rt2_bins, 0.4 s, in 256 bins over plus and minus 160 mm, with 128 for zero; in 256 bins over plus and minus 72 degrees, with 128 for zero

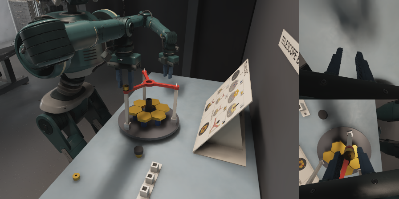R 306 -113 1036, 2 -1 -100, -100 3 -2, 33. L 358 318 910, 0 0 -100, 87 -50 0, 28. Base. Camera 622 -753 1382, -28 82 -50, 94 33 1

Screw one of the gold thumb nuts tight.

0 128 128 127 127 129 212 178 128 128 128 128 128 128 189 128 128 128
